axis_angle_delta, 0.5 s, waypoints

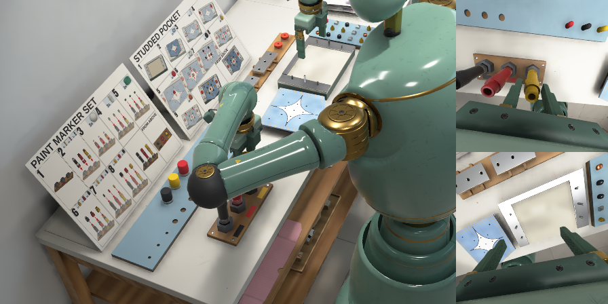R 466 -242 143, 0 0 -100, 0 -100 0, 110. L 375 242 120, 0 1 -100, 2 -100 -1, 39. Base. Camera -441 1212 1379, 48 -54 -69, -81 -58 -11

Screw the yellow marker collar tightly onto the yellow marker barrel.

left position: 0.0 0.1 0.0; rotation: -0.01 0.00 1.00 48.9
base: 0.0 0.0 0.0
